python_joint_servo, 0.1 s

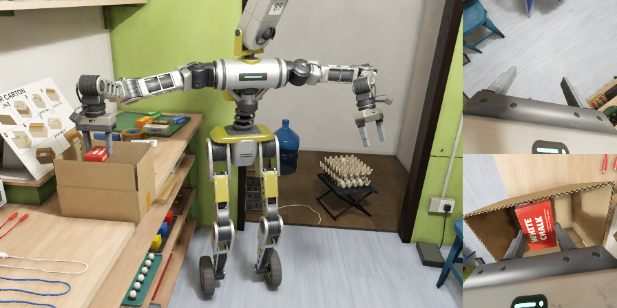R joints 70 68 -45 59 69 -108 3, 435 -581 217, 0 0 -100, -30 -95 0, 55. L joints 46 86 -45 124 66 -80 63, 408 398 179, 38 17 -91, 42 -91 1, 90. Torso joints 438. Base. Camera 1617 -414 675, -90 20 -38, 21 98 1
right.servo_j([1.221, 1.179, -0.782, 1.032, 1.204, -1.890, 0.048])
right.gripper.move(0.055)
left.servo_j([0.805, 1.500, -0.792, 2.160, 1.158, -1.399, 1.100])
left.gripper.move(0.090)
torso.move(0.438)
base.move(0.000, 0.000, 0.000)

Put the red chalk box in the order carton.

right.servo_j([1.092, 1.203, -0.773, 1.053, 1.249, -1.782, 0.057])
right.gripper.move(0.049)
